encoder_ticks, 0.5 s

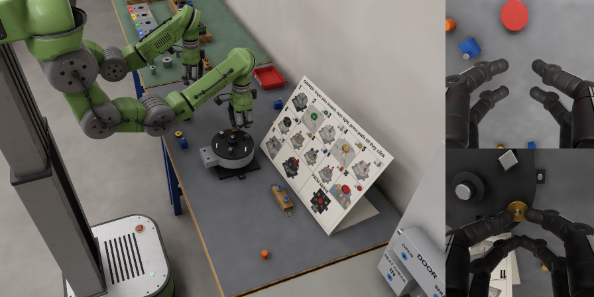R joints -12 10 42 59 123 144 46, 553 -101 108, 1 0 -100, 2 100 0, 10, tips 16 -13 144, 18 13 145, -18 5 145, -18 -5 145. L joints 0 -9 51 77 105 165 -18, 480 195 120, 1 0 -100, 55 83 0, 25, tips 19 21 147, 18 -20 146, -18 -21 147, -18 21 146. Torso joints 797. Base. Camera 135 -1057 1012, 25 67 -70, 94 -35 -1
1917,2162,2529,2714,3449,3681,2569,10,16,-13,144,18,13,145,-18,5,145,-18,-5,145,2044,1950,2624,2919,3240,3924,1838,25,19,21,147,18,-20,146,-18,-21,147,-18,21,146,797,0,0,2048

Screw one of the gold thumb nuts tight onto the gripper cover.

1914,2133,2597,2708,3398,3748,2530,12,17,-20,146,18,20,146,-18,19,146,-18,-19,146,2044,1940,2635,2921,3237,3928,1835,25,19,21,147,18,-21,146,-18,-21,146,-18,21,146,797,0,0,2048
